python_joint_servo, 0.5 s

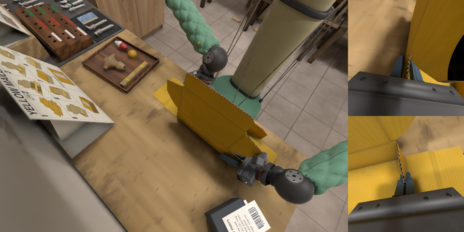R joints 42 26 -81 100 13 -72 73, 709 30 23, 56 7 -82, 12 -99 0, 2. L joints 19 39 -31 82 98 -65 -81, 744 272 30, 10 -81 -57, -99 -12 0, 19. Torso joints 889. Base. Camera 1007 245 612, -33 -32 -89, -76 65 5
right.servo_j([0.740, 0.459, -1.414, 1.750, 0.222, -1.255, 1.278])
right.gripper.move(0.002)
left.servo_j([0.336, 0.686, -0.544, 1.439, 1.709, -1.137, -1.415])
left.gripper.move(0.019)
torso.move(0.889)
base.move(0.000, 0.000, 0.000)

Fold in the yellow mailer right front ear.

right.servo_j([0.736, 0.455, -1.417, 1.745, 0.205, -1.254, 1.286])
right.gripper.move(0.000)
left.servo_j([0.333, 0.707, -0.544, 1.451, 1.696, -1.138, -1.408])
left.gripper.move(0.034)
base.move(0.000, 0.000, 0.001)
